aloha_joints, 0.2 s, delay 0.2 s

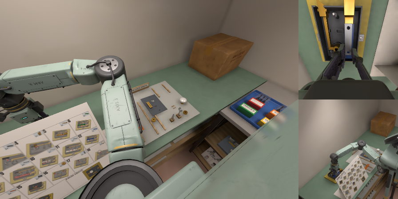R joints 20 104 -89 96 -76 89 -15, 687 254 78, 1 0 -100, -100 -1 -1, 17. Torso joints 613. Base. Head -30 48. Camera 224 -39 541, 58 -34 -74, -50 -87 0
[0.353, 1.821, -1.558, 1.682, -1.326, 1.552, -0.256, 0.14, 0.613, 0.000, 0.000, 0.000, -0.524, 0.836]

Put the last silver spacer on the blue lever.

[0.351, 1.817, -1.559, 1.685, -1.332, 1.543, -0.253, 0.10, 0.613, 0.000, 0.000, 0.000, -0.524, 0.836]
